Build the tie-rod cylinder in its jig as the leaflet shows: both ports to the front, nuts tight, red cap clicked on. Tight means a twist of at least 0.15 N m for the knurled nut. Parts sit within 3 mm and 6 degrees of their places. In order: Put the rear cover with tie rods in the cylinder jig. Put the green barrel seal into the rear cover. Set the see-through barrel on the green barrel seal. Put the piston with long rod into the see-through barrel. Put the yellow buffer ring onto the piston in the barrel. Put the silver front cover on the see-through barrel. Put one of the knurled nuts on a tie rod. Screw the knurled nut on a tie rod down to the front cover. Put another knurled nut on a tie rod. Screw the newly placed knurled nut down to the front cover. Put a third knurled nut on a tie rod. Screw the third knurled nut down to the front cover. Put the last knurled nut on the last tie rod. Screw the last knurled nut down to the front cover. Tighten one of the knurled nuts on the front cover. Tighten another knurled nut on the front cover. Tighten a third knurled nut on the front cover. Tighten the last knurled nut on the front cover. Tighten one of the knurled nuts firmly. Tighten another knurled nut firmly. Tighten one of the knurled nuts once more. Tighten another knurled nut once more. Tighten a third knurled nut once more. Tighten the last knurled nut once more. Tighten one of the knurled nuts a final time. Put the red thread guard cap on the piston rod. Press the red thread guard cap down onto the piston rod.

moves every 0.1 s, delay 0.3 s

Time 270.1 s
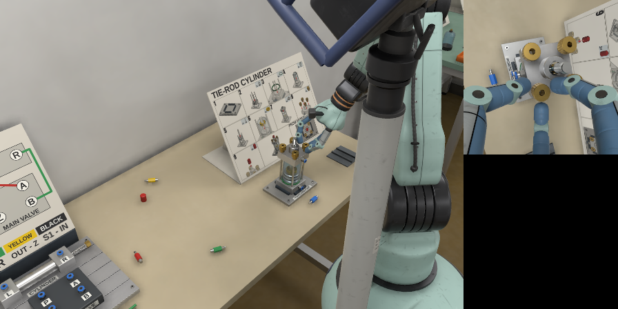C537 R551692505452588501475486596026t500479647i518510646m482511646e578571449

R500500500526451500500
R500500500527451499500
R499500500526452499500
R500500500527451500500
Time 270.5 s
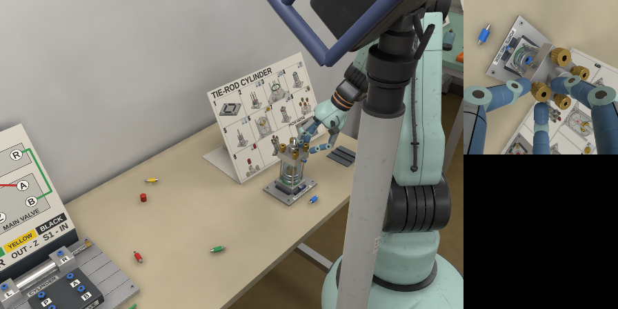C537 R551692505452588500421457543026t500479647i519511647m482511646e578571449

R500500500527451500500
R500501500524455500500t500506500i495497500m503497501
R499502500515472499500
R498503500506490500500i495497499m504497500
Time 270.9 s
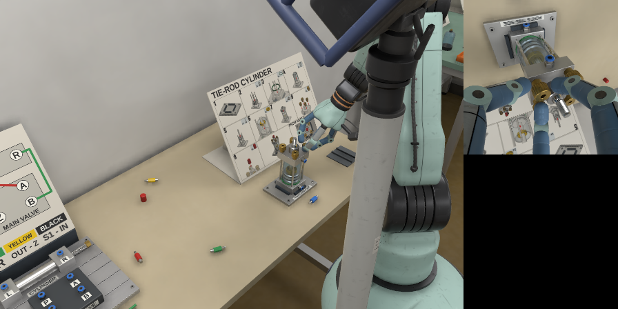C537 R551692505452588501418456463026t500479647i519511647m482511646e578571449

Rt500502499m502499499
Rt500505497i494497496m505497497
Ri494496496m506497496
Rt500506498i494496497m507496497
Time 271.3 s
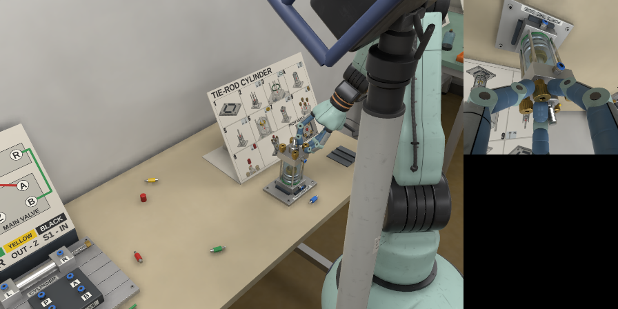C537 R550693505452588501431463438018t500484647i515508647m484509647e578571449

R500501500498504500500
R500501500489520500500t500505498i494497498m506497498
R499501500479538500500
R499500500474547500500
R499500499473549500500
